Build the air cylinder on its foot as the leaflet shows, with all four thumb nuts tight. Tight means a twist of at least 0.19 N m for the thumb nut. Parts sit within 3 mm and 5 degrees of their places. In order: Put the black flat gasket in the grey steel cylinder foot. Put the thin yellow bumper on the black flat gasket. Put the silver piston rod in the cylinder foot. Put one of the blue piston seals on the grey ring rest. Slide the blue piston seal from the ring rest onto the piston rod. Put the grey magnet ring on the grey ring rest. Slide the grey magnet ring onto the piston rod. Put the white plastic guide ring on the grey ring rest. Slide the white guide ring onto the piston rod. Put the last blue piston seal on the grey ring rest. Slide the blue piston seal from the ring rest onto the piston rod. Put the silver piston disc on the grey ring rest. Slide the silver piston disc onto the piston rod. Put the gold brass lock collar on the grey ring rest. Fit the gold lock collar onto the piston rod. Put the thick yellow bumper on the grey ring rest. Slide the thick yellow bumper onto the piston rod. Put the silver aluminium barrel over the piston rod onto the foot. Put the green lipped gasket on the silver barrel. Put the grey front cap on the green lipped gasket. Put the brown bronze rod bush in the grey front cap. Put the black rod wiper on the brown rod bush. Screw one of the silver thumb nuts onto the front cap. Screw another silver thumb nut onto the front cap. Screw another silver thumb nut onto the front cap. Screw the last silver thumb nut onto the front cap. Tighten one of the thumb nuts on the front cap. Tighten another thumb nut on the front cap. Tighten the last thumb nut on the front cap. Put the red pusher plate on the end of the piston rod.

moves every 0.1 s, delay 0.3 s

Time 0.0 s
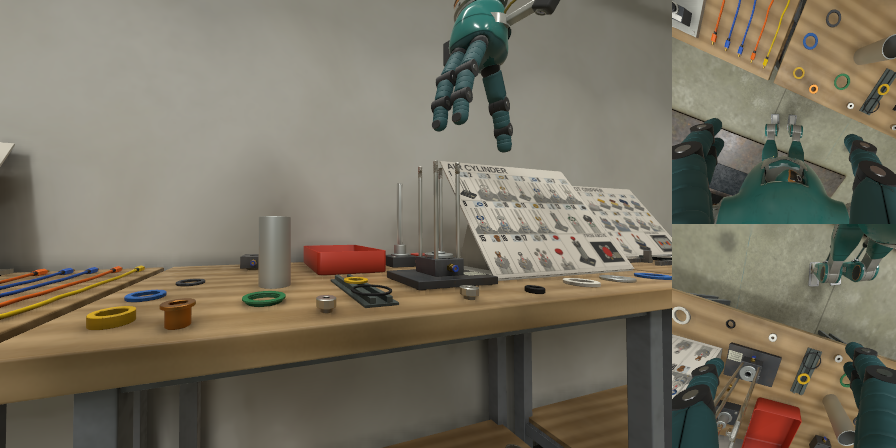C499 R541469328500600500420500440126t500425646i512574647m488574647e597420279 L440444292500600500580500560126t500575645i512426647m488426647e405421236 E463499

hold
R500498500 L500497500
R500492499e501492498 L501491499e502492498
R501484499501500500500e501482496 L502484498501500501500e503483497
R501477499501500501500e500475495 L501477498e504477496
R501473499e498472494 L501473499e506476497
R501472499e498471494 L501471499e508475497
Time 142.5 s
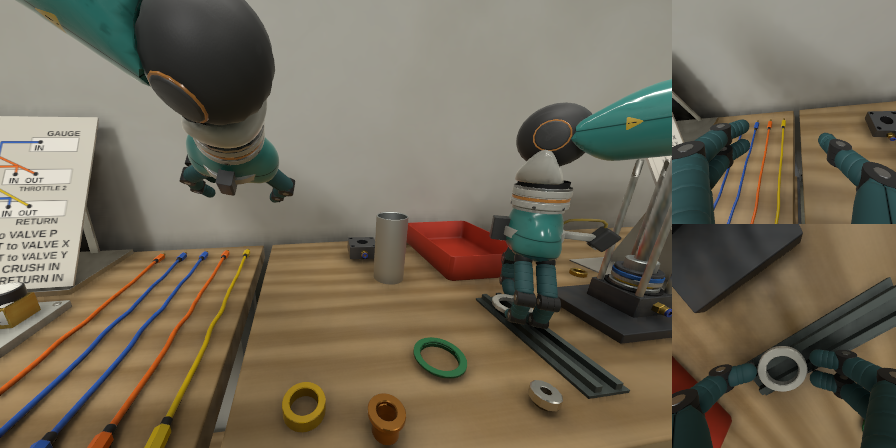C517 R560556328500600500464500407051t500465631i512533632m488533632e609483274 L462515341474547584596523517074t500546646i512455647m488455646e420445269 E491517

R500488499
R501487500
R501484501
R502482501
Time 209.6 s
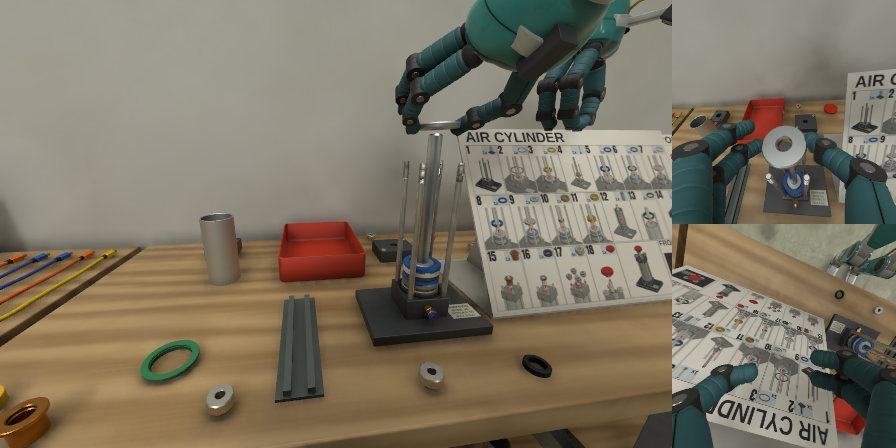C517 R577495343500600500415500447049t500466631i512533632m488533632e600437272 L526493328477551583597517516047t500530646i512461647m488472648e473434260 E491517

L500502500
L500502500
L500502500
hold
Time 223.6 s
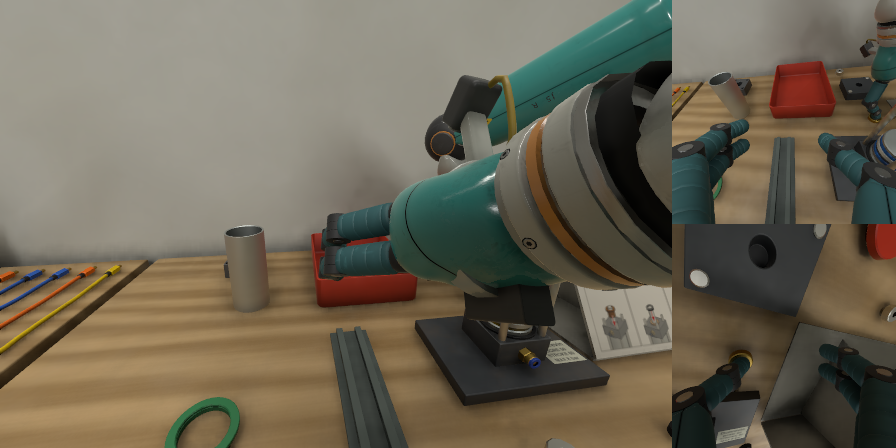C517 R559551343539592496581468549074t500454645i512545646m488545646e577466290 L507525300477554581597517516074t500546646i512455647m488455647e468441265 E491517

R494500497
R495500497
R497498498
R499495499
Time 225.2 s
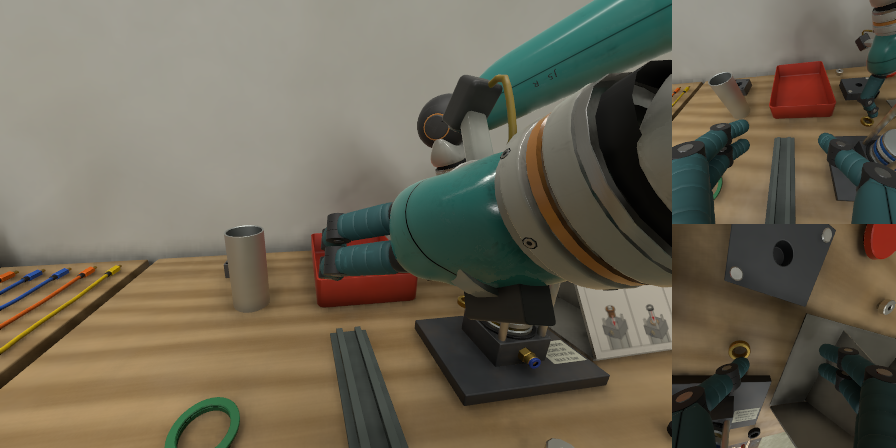C517 R555547340536593496583470547069t500455644i512542644m488542644e579463290 L507525300477554581597517516074t500546646i512455647m488455647e468441265 E491517

R492507495503508511500t500507494i500497498m500497498
R491507495503507511500i500495499m500495499
R491506495502507510500t500503500
R491506495502507510500t500495504e512500495
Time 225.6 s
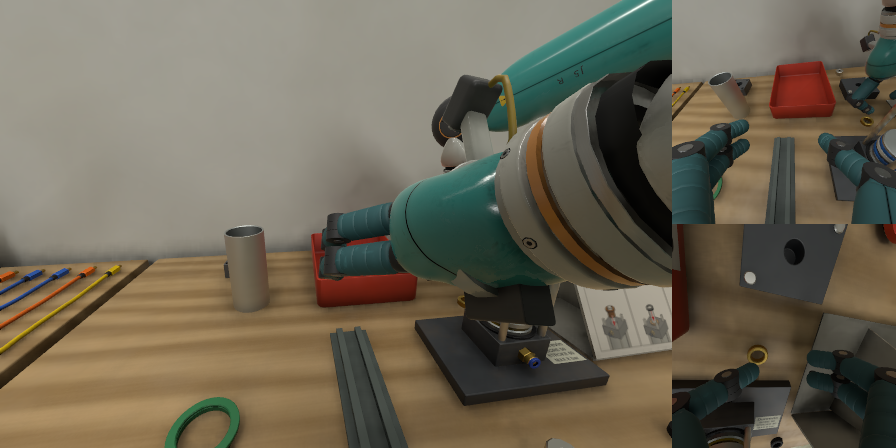C517 R551550338521598496591482536040t500470630i512528631m488528631e585464288 L507525300477554581597517516074t500546646i512455647m488455647e468441265 E491517

R491506495503507511500t500505498i500494498m500494498
R492506495503507510500t500504498i500499499m500498499
R496504496501504506500t500508496i500497499m500497499
Rt500501500i500502501m500502501
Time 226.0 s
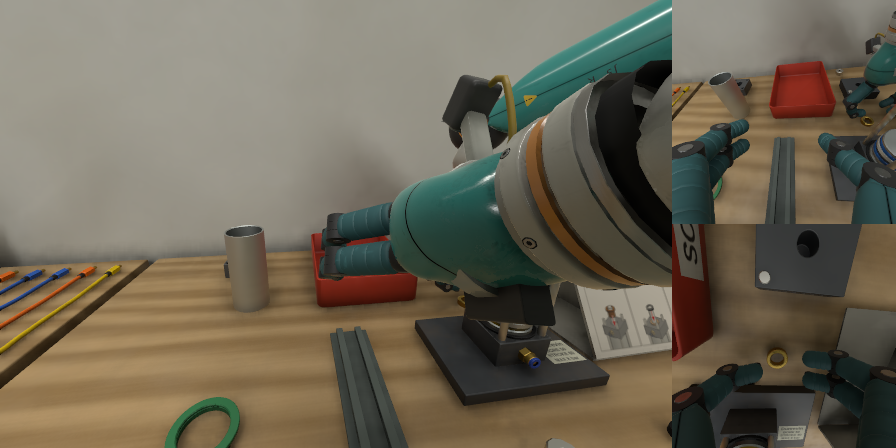C517 R547553336505600499596495526036t500470631i512524630m488524630e590465286 L507525300477554581597517516074t500546646i512455647m488455647e468441265 E491517

R500500500500500501500t500499501
hold
R500501500
R501506500
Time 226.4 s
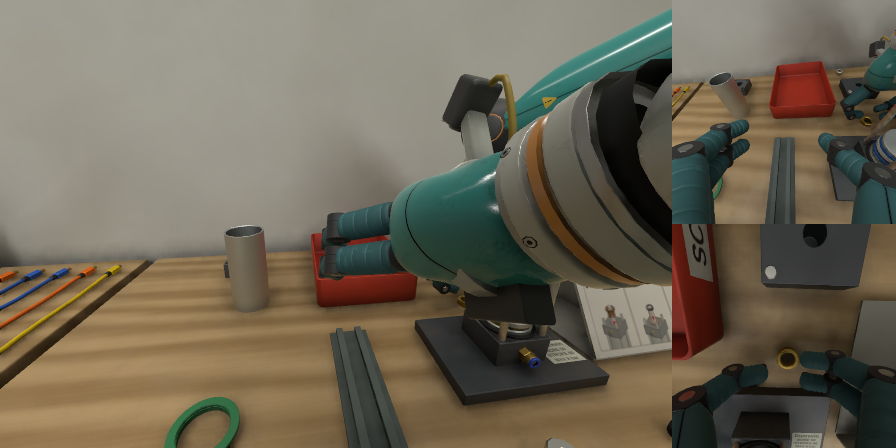C517 R545554335500600500598500522030t500476629i512523630m488523630e593465285 L507525300477554581597517516074t500546646i512455647m488455647e468441265 E491517

R503510500
R503511501
R502510501
R501509500
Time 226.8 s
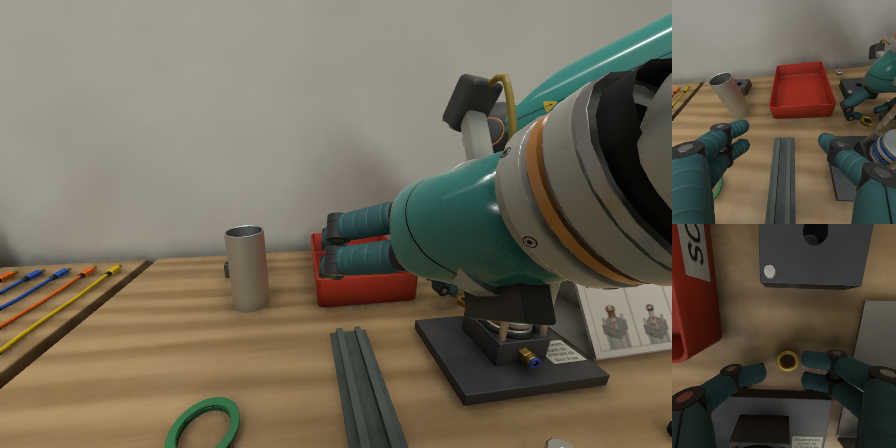C517 R546556335499600500597501522032t500475629i512524630m488524630e593467285 L507525300477554581597517516074t500546646i512455647m488455647e468441265 E491517

R500507499
R500504499
hold
hold
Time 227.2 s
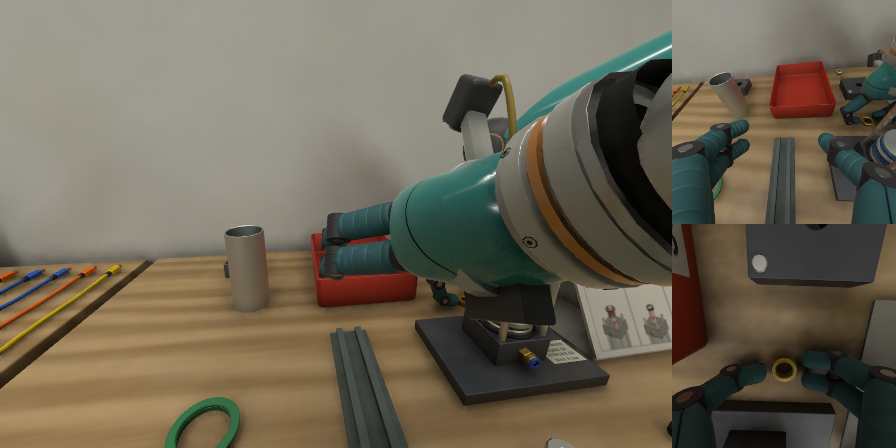C517 R547560335499600500597501522032t500475629i512524630m488524630e593469285 L507525300477554581597517516074t500546646i512455647m488455647e468441265 E491517

Rt500506500i500496500m500496500
Rm500496501
Ri500496501m500496501
Ri500496501m500496501
R499500500t500502500i500496500m500496500
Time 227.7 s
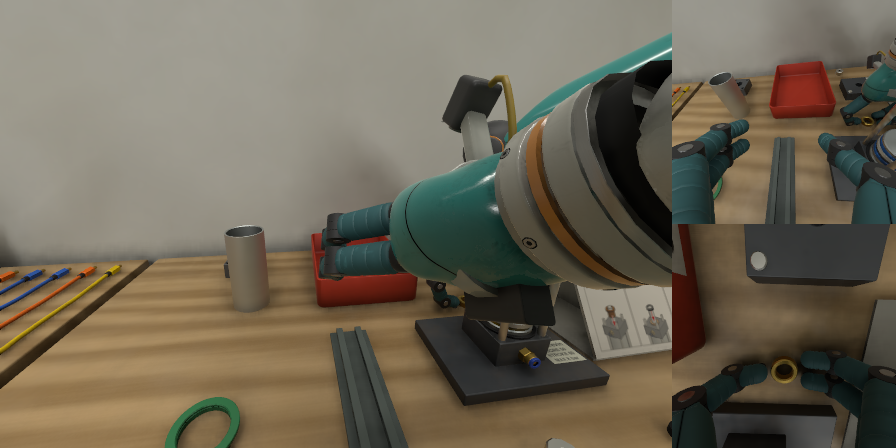C517 R547560335500600500597500522026t500479629i512522630m488521630e593469285 L507525300477554581597517516074t500546646i512455647m488455647e468441265 E491517

R499501499i500495500m500495500
Rt500503500i500495500m500495500
Rt500499500i500500501m500500501
Rt500501499i500499499m500499499
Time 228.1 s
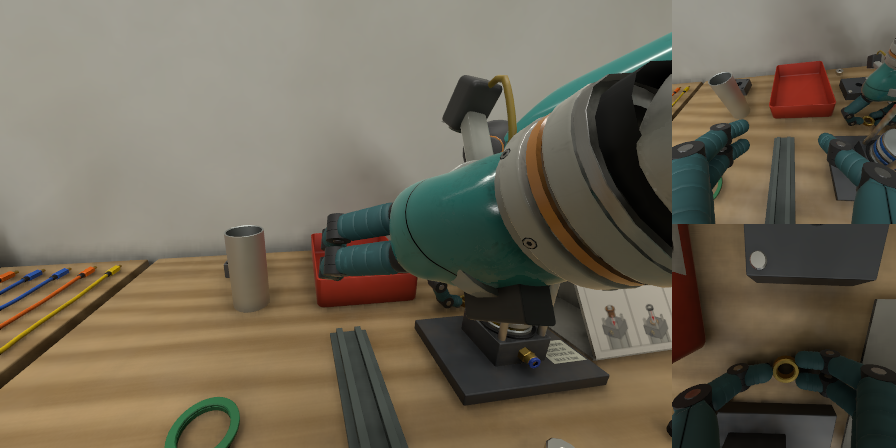C517 R546560335500600500597500522019t500481629i512518630m488517630e593469285 L507525300477554581597517516074t500546646i512455647m488455647e468441265 E491517

Rt500503497i500498498m500498498
Rt500505497m500497498
Rt500505498i500496499m500496499
hold
R500498500t500504499 L496498503
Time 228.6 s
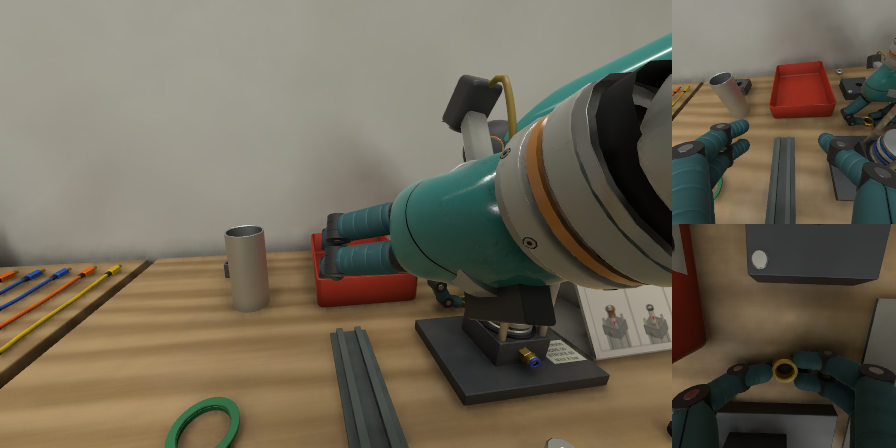C517 R546560335500600500597500522018t500481628i512516630m488517630e593469285 L507525300477554581597517516074t500546646i512455647m488455647e468441265 E491517

R500495500 L489495510500501501500
R500490501 L481494516
R500486501 L476495518500502501500
R498484501 L471495521500503501500
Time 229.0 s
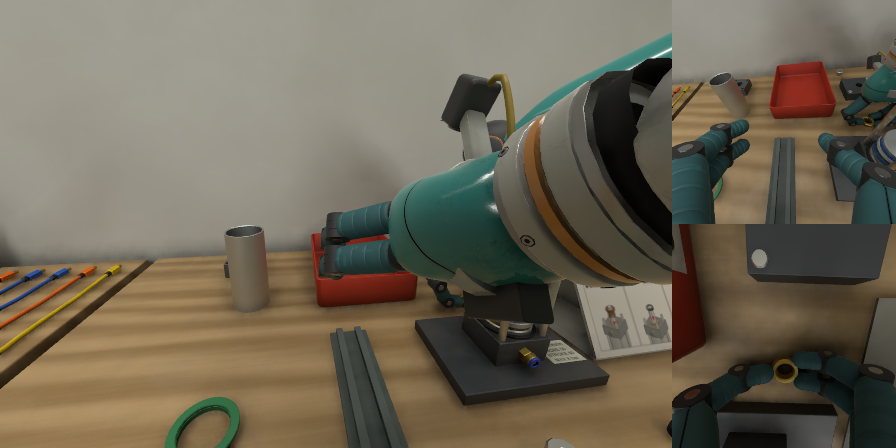C517 R546560334500600500597500522017t500482629i512516630m488516630e593468285 L506524301477554581597518515074t500546646i512455647m488455647e466440266 E491517

R495484500 L466496523500503502500
R491484498 L460498525500503503500
R487483497500501500500 L457500526499503503500
R482484496 L455500527499504502500e461492498
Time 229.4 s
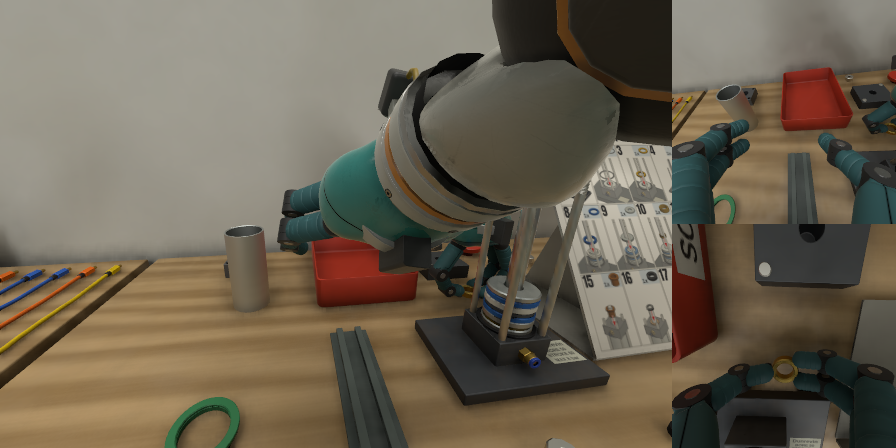C517 R546553335500600500598500522017t500482629i512516630m488516630e593465284 L495521310479553582597519512074t500546646i512455647m488455647e453436267 E491517

R478487495 L454500527500504502500
R475489493499501500500 L454500524500504503500
R473491492e483492505 L455500521500504503500
R470493490500501500500 L459499518500503502500
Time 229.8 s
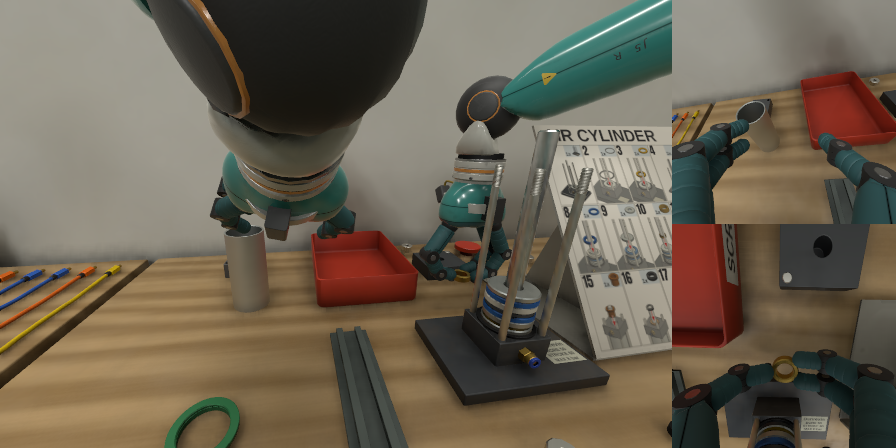C517 R539546333499600500598501521017t500482629i512516630m488516630e591462285 L476521321482553583597523507074t500546646i512455647m488455647e436433267 E491517

R468495488500502500500 L464499515500502502500
R469499486 L469501512499502502500e468506494
R471500486500501500500 L473499511500502501500e465510493
R474501485 L476499510e467511493
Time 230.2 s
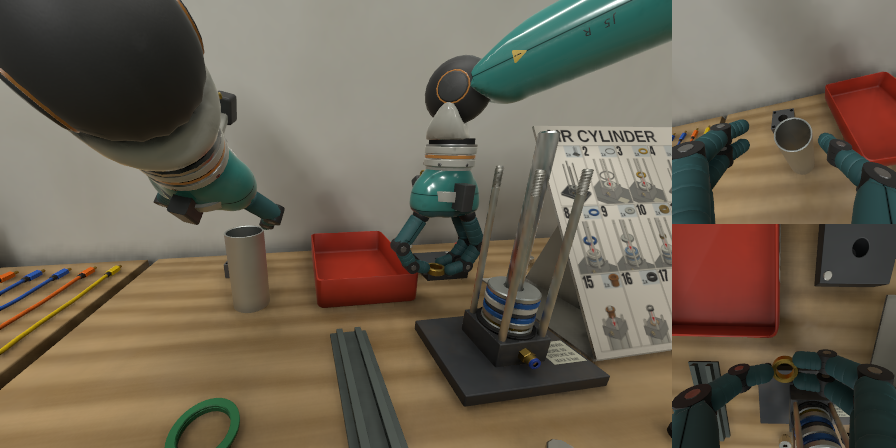C517 R527543329500600500598500520017t500482629i512516630m488516630e583460288 L458521330484553584596527502074t500546646i512455647m488455647e421433263 E491517

R476504484500501500500 L479499508500501501500e475509493
R478508482500501500500 L485501506
R480508482500501500500 L494499503
R483510483500501500500
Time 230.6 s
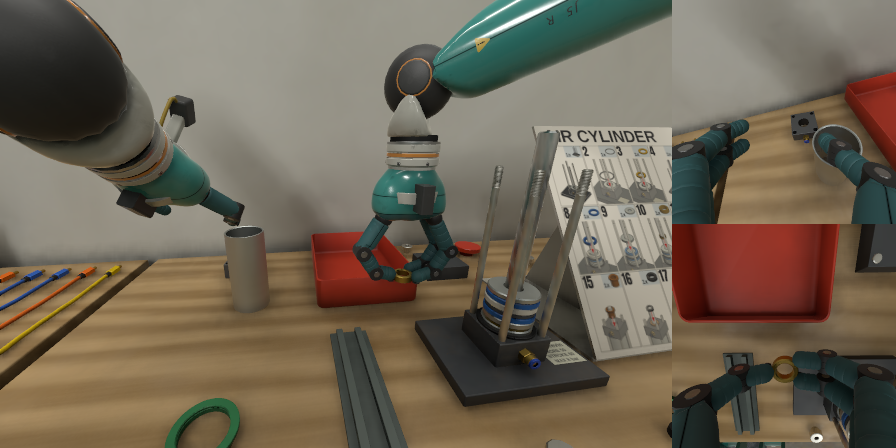C517 R515543323500600500598500518017t500482629i512516630m488516630e576459290 L446521335485553584596529499074t500546646i512455647m488455647e408437261 E491517

R485510485500501500500
R487509486 L500500500
R488509487
R490510489500501501500
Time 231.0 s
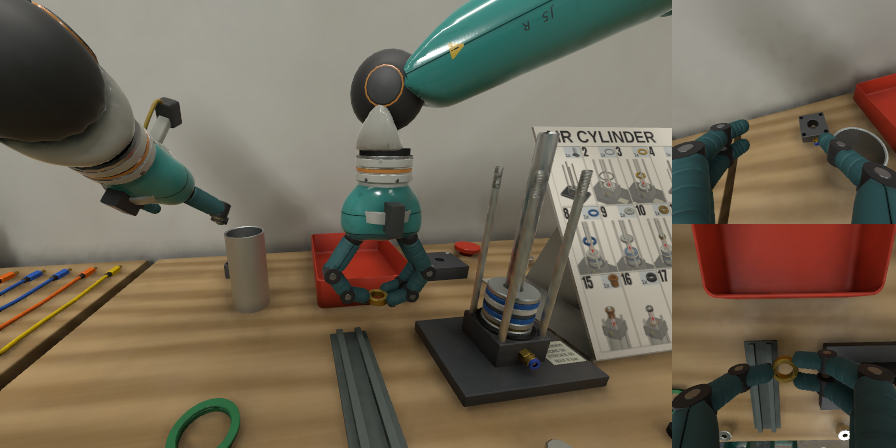C517 R507547316500600500599500516017t500482629i512516630m488516630e571461291 L443521336485553584596529499074t500546646i512455647m488455647e407438260 E491517

R492510490
R494509492
R497510496
R499510499
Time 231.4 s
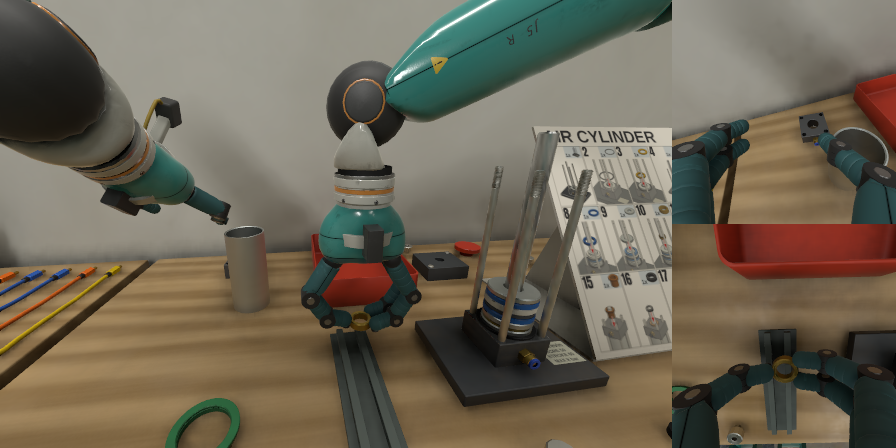C517 R502552310499600500599501515017t500482629i512516630m488516630e568463292 L443521336485553584596529499074t500546646i512455647m488455647e407438260 E491517

R500509501
R500506501
hold
hold
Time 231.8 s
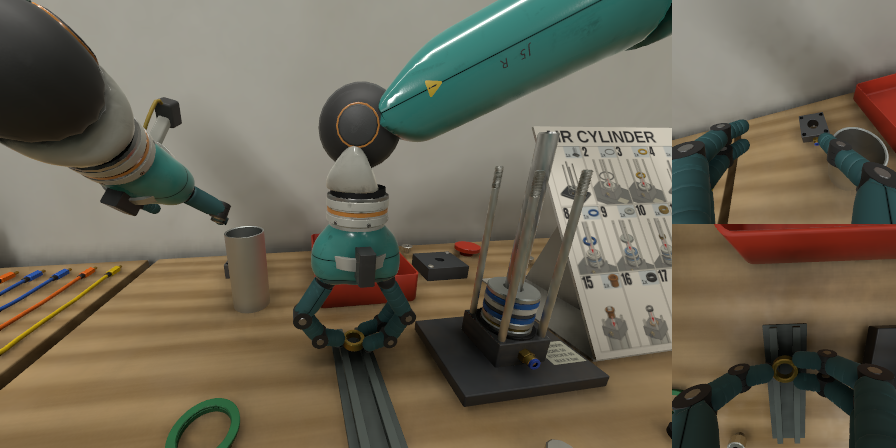C517 R500556309499600500599501515017t500482629i512516630m488516630e566465292 L443521336485553584596529499074t500546646i512455647m488455647e407438260 E491517

hold
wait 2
L500502500
L500503500
R500500500500500499500
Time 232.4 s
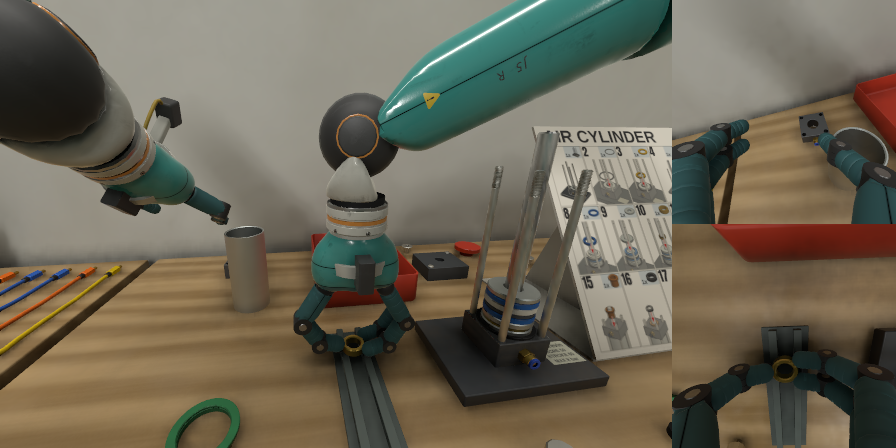C517 R500557309499600500599501515017t500482629i512516630m488516630e566466292 L443521336485553584596529499074t500546646i512455647m488455647e407438260 E491517

hold
hold
hold
R501501500
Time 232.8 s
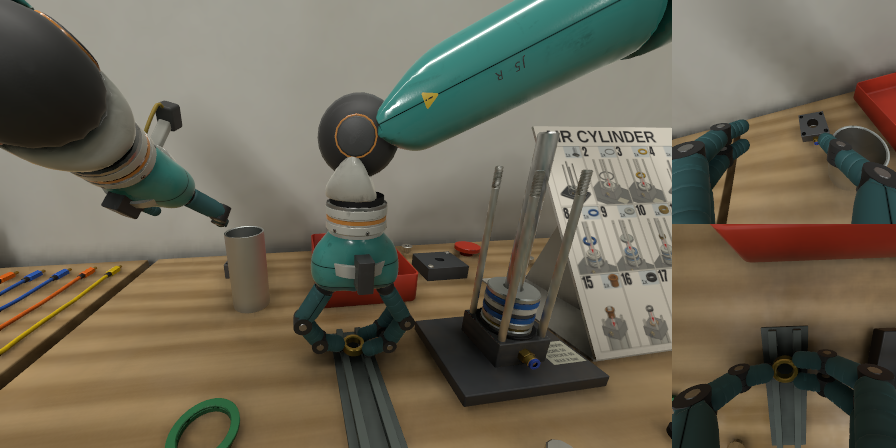C517 R500557309500600500599500515017t500482629i512516630m488516630e566466292 L443522336485553584596529499074t500546646i512455647m488455647e407438260 E491517

hold
R501501500
hold
hold
hold
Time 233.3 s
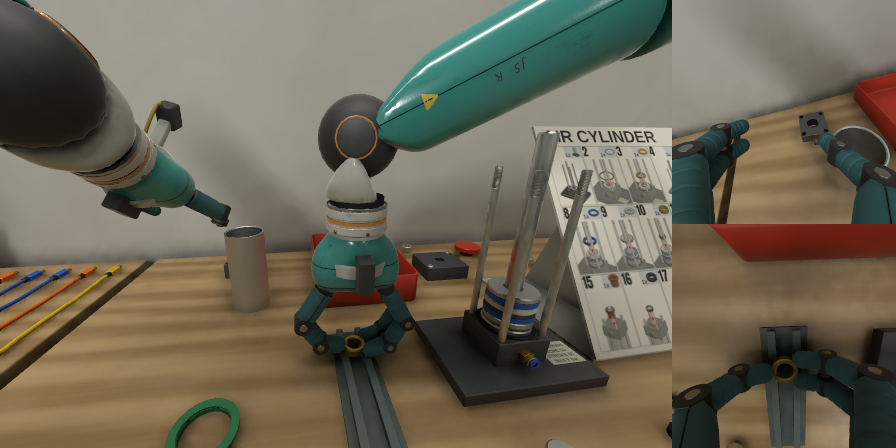C517 R501557309500600500599500515017t500482629i512516630m488516630e566466292 L443522336485553584596529499074t500546646i512455647m488455647e407438260 E491517

Rt500502500i500498499m500498499 Lt500494500i500508500m500508500
Rt500501500i500499500m500499500 Lt500490500i500512500m500512500
Rt500498500i500502500m500502500 Lt500489500i500512500m500512500
Rt500497500i500503500m500503500 Lt500489500i500512500m500512500
R500501500t500496500i500504500m500504500 Lt500495500i500502500m500503500
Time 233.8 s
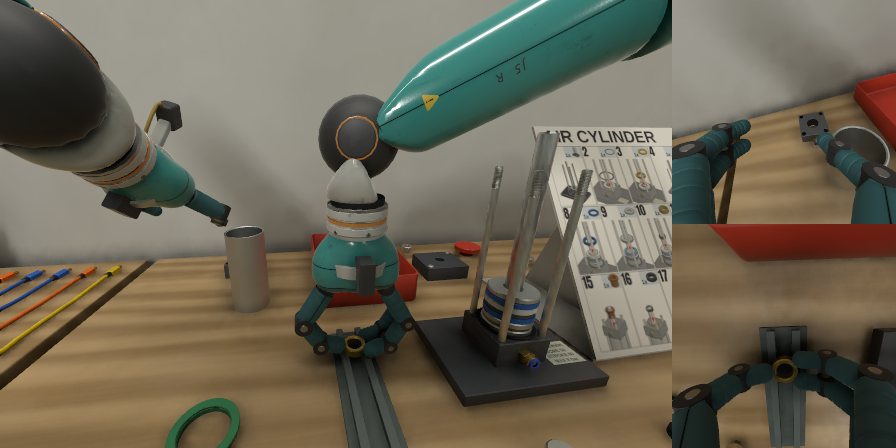C517 R501557309500600500599500515018t500481629i512516630m488516630e566466292 L443522336485553584596529499063t500541646i512461647m488461647e407438260 E491517

Rt500496500i500504500m500504500 Lt500492499i500506499m500506499
Rt500498500i500504500m500504500 Lt500496500i500504500m500504500
Lt500494499i500505499m500505499
Ri500503500m500503500 Lt500485496i500512497m500512497
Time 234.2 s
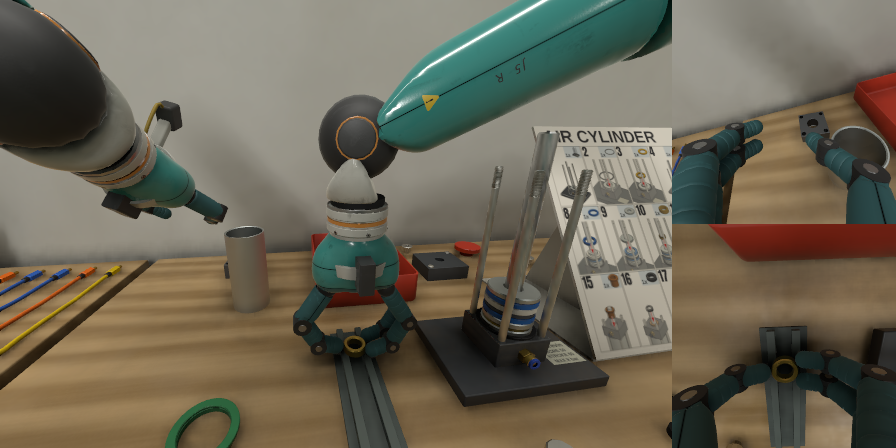C517 R501557309500600500599500515025t500477629i512520630m488520630e566466292 L443522336485553584596529499044t500531646i512469647m488470647e407438260 E491517

Lt500496499i500503499m500503499
Ri500501500m500501500 Lt500503501i500499501m500499501
Rm500499500
R500497499i500499500
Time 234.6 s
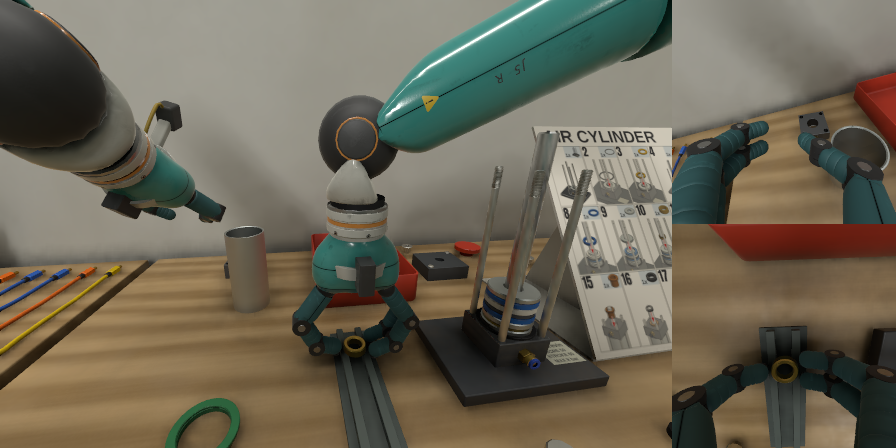C517 R501557309500600500599500515029t500476629i512523630m488523630e566466292 L443522336485553584596529499024t500520643i512479645m488479645e407438260 E491517

R500493499
R500489500
R501487501
R501485501
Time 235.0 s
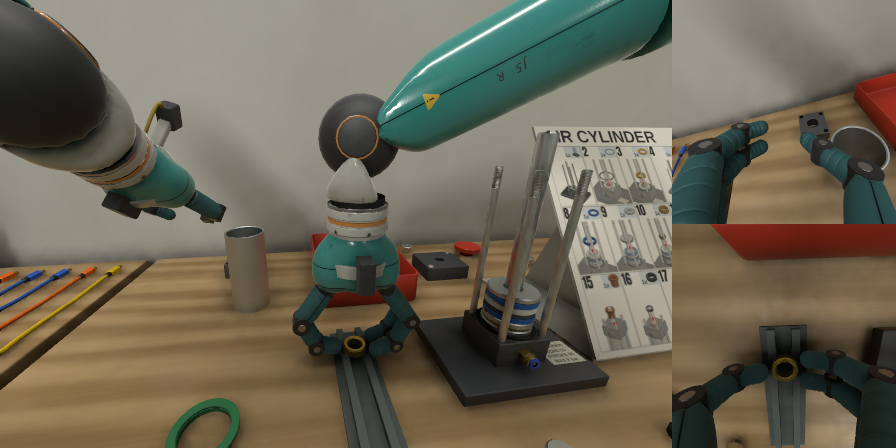C517 R501556308500600500599500515029t500476629i512523630m488522630e566465292 L443522336485553584596529499034t500526645i512475647m488475647e407438260 E491517

R501483501
R501481502
R503480503
R505478506
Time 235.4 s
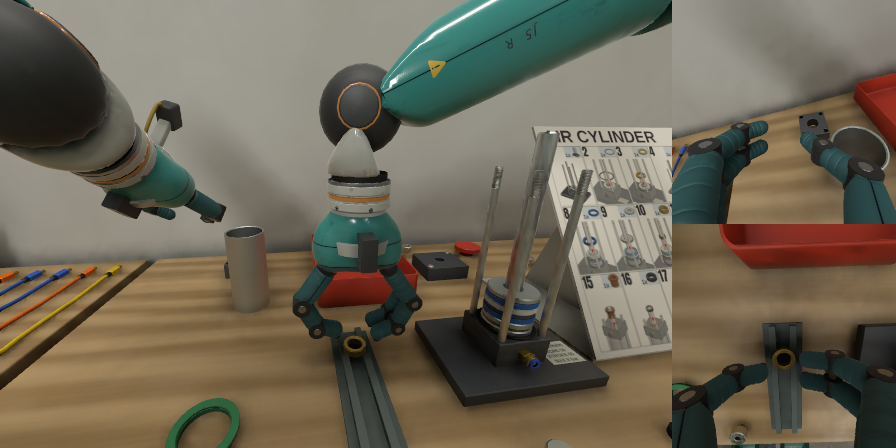C517 R501549309500600500599500515029t500476629i512522630m488522630e568462292 L443522336485553584596529499034t500526645i512475647m488475647e407438260 E491517

R506477508e507485497
R509476510e508485496 L506500499
R512476512 L516499498
R515474513 L526496497
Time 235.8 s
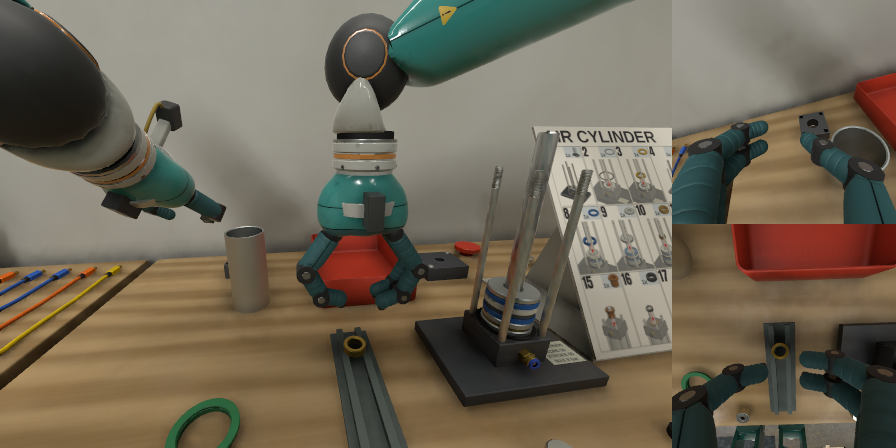C517 R503540311500600500599500515029t500476629i512522630m488522630e570456290 L443522336485553584596529499034t500526645i512475647m488475647e407438260 E491517

R517474512 L532497495
R520472513 L537498492e528498510
R523471514 L541500489e534499511
R526472514 L545503486e537503512
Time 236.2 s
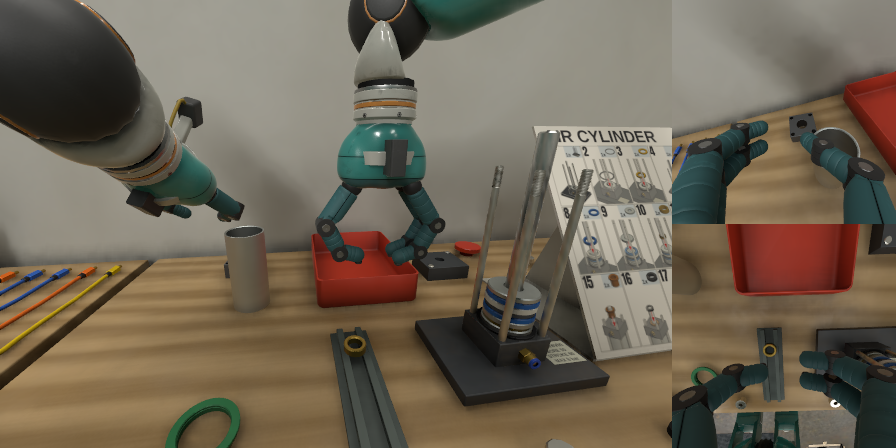C517 R509529316500600500599500515029t500476629i512522630m488522630e576451288 L453521334485553584596529499034t500526645i512475647m488475647e413438263 E491517

R528473512 L549506483e540507512
R531472513 L550510481e543511511
R533471513 L550514479e545515509
R537473511 L546519477e543519508
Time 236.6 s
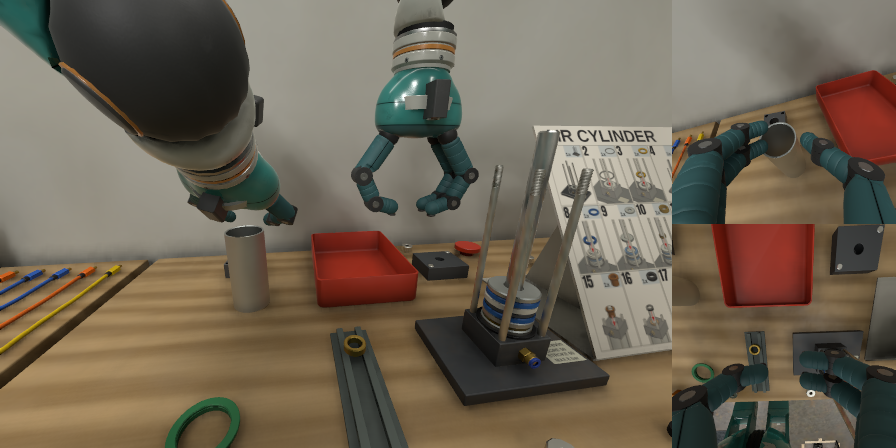C517 R520516322500600500599500515029t500476629i512522630m488522630e584446284 L473522328485553584596529499034t500526645i512475647m488475647e429439268 E491517

R541472509 L540520476e539520505
R545473506 L532522476e534521503
R547473503 L525523477
R546477499 L518526480
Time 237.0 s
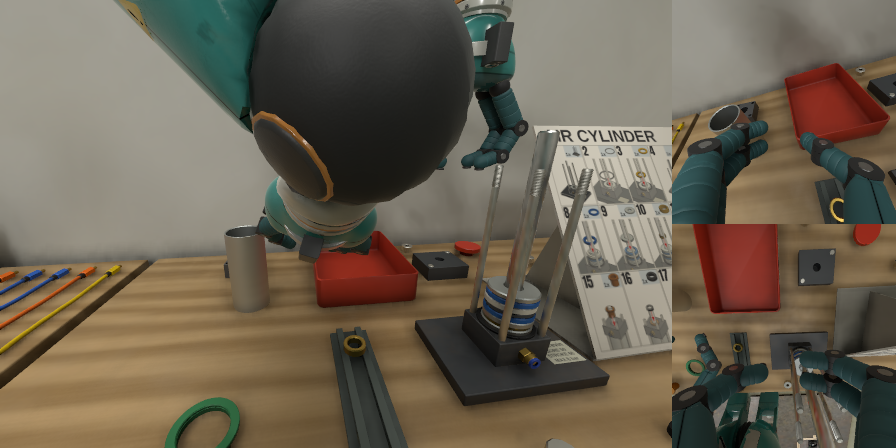C517 R536504327500600500599500515029t500476629i512522630m488522630e593442278 L493529319485553584596529499034t500526645i512475647m488475647e448447272 E491517

R544478497 L512525485
R540480495 L507522490
R536483492 L502521494
R531485491 L499516497
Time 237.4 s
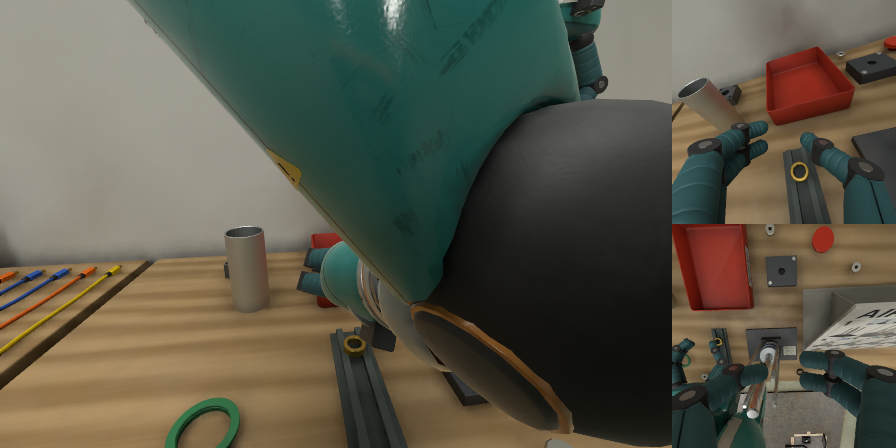C517 R556493327500600500599500515029t500476629i512522630m488522630e604440270 L501540310485553584596529499034t500526645i512475647m488475647e458456272 E491517

R527486491 L499508499
R524488491
R520491492
R514495494
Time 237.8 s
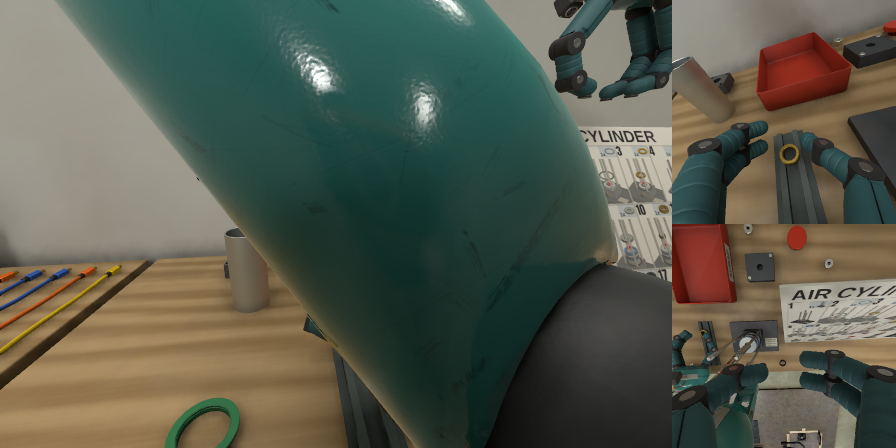C517 R570486323500600500599500515029t500476629i512522630m488522630e612439262 L502547308485553584596529499034t500526645i512475647m488475647e460462273 E491517

R506498497
hold
hold
hold
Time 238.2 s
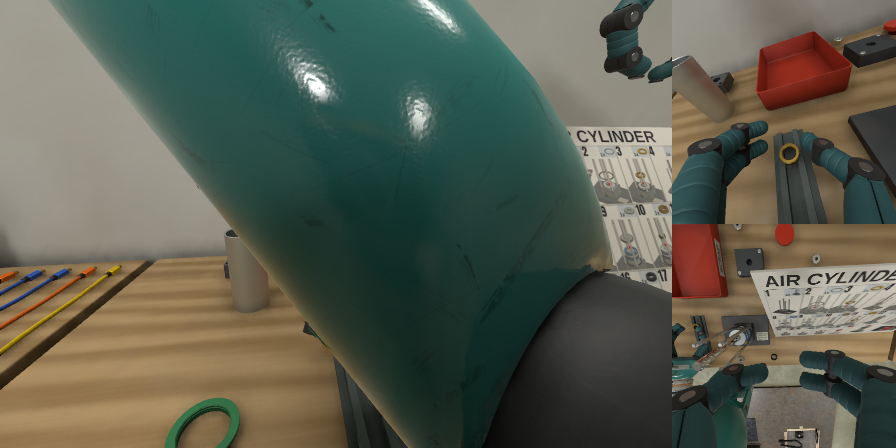C517 R577484321500600500599500515029t500476629i512522630m488522630e615440258 L501547308485553584596529499034t500526645i512475647m488475647e460462273 E491517

hold
R500500501 L500499500
Re499498500
hold
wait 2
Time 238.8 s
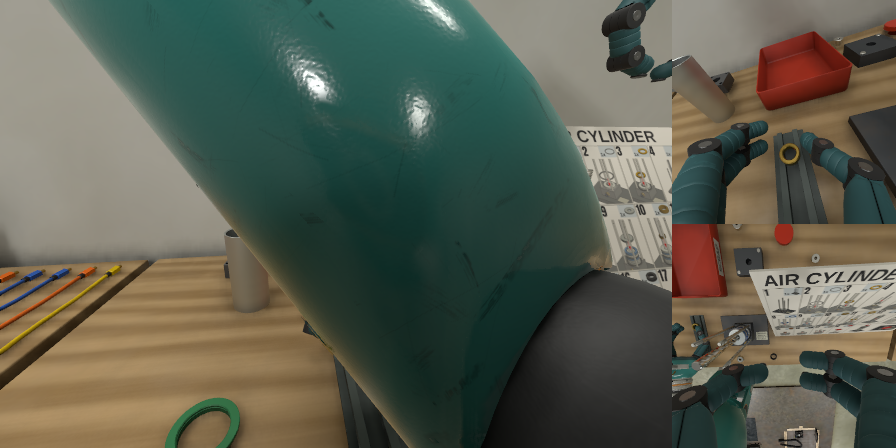C517 R577484321500600500599500515029t500476629i512522630m488522630e615439258 L501546308485553584596529499034t500526645i512475647m488475647e460461273 E491517

L500505500
L500510500
L501512500
L501511500
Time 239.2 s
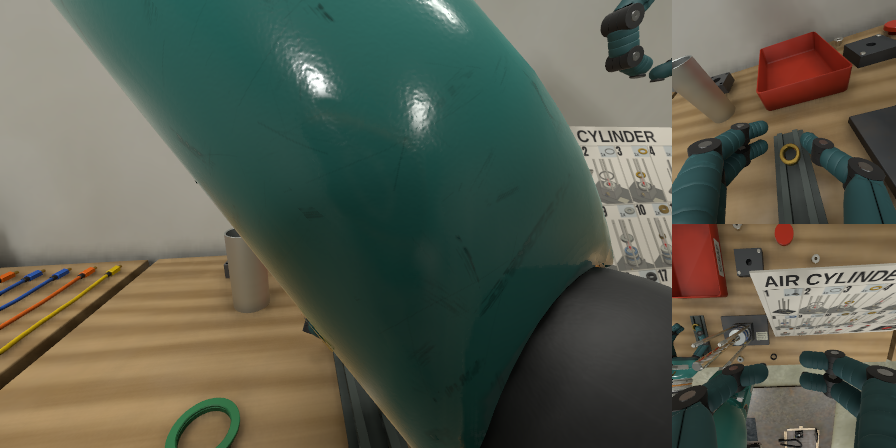C517 R577484321500600500599500515029t500476629i512522630m488522630e615439258 L501547308485553584596529499034t500526645i512475647m488475647e460462273 E491517

L500510500
L500508500
hold
hold
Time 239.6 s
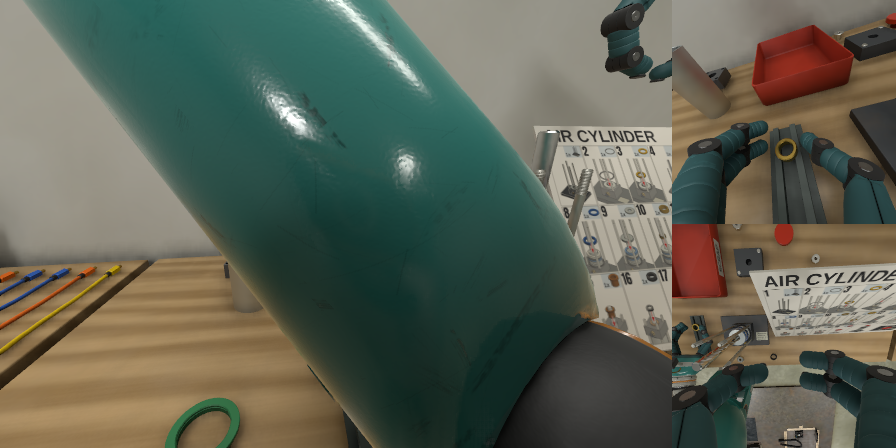C517 R577484321500600500599500515029t500476629i512522630m488522630e615439258 L502552308485553584596529499034t500526645i512475647m488475647e461466273 E491517

hold
Lt500491500i500490500m500506501
hold
Li500490500m500507501
Lt500496500i500494500m500508500
